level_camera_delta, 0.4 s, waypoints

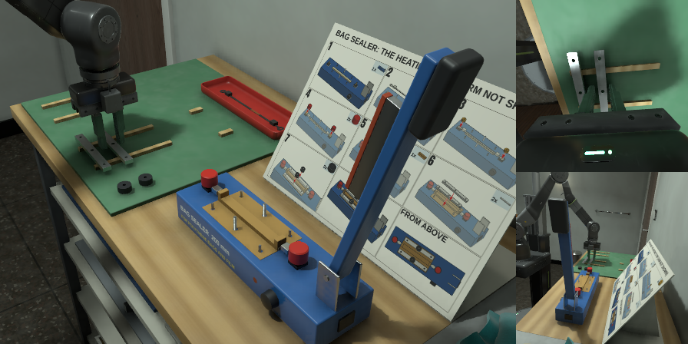R -279 538 919, 0 100 0, 81 0 59, 25. Base. Camera 571, 0 55 83, 100 -1 0

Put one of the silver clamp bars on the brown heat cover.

R500503499500500500500 B501501500
